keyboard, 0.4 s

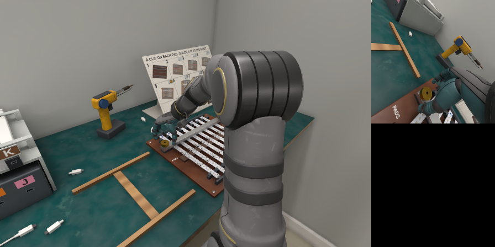R -62 399 549, 0 100 0, -90 0 44, 37, tips 12 6 105, 13 74 106, 5 36 68. Base. Camera 450, 1 52 85, 100 -2 0

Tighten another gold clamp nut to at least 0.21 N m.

> z44 thumb 0 -10 -3 index 3 9 -3 middle 0 44 23
